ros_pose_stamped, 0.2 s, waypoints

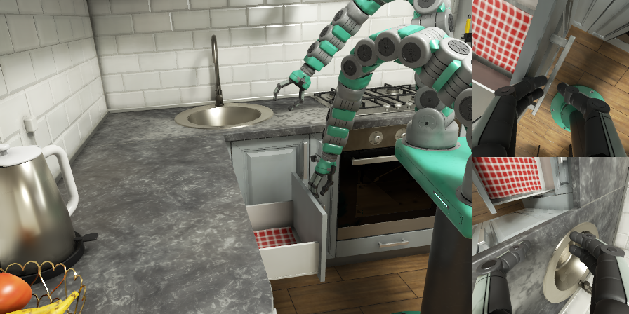R 559 -464 972, 61 2 -79, 79 2 61, 60, tips 0 -39 146, 12 38 147, -12 37 146. L 429 -251 652, 22 -2 -98, -80 -58 -16, 18, tips 0 19 146, 12 -13 145, -12 -18 147. Camera 598 1085 1324, 11 -93 -36, -99 -9 -6
right_pose: {position: {x: 0.5586, y: -0.4637, z: 0.9716}, orientation: {x: 0.661, y: 0.677, z: 0.233, w: 0.226}}
right_gripper: {position: 0.0597}
right_thumb: {thumb_x: 0.0000, thumb_y: -0.0391, thumb_z: 0.1457}
right_index: {index_x: 0.0115, index_y: 0.0379, index_z: 0.1468}
right_middle: {middle_x: -0.0115, middle_y: 0.0375, middle_z: 0.1464}
left_pose: {position: {x: 0.4286, y: -0.2506, z: 0.6519}, orientation: {x: -0.883, y: 0.455, z: -0.102, w: 0.041}}
left_gripper: {position: 0.0176}
left_thumb: {thumb_x: 0.0000, thumb_y: 0.0193, thumb_z: 0.1458}
left_index: {index_x: 0.0115, index_y: -0.0128, index_z: 0.1453}
left_middle: {middle_x: -0.0115, middle_y: -0.0180, middle_z: 0.1466}

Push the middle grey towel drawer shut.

right_pose: {position: {x: 0.5588, y: -0.4635, z: 0.9716}, orientation: {x: 0.661, y: 0.677, z: 0.233, w: 0.226}}
right_gripper: {position: 0.0596}
right_thumb: {thumb_x: 0.0000, thumb_y: -0.0383, thumb_z: 0.1456}
right_index: {index_x: 0.0115, index_y: 0.0377, index_z: 0.1468}
right_middle: {middle_x: -0.0115, middle_y: 0.0385, middle_z: 0.1465}
left_pose: {position: {x: 0.5128, y: -0.2319, z: 0.6526}, orientation: {x: -0.874, y: 0.450, z: -0.171, w: 0.063}}
left_gripper: {position: 0.0227}
left_thumb: {thumb_x: 0.0000, thumb_y: 0.0205, thumb_z: 0.1461}
left_index: {index_x: 0.0115, index_y: -0.0232, index_z: 0.1475}
left_middle: {middle_x: -0.0115, middle_y: -0.0179, middle_z: 0.1467}
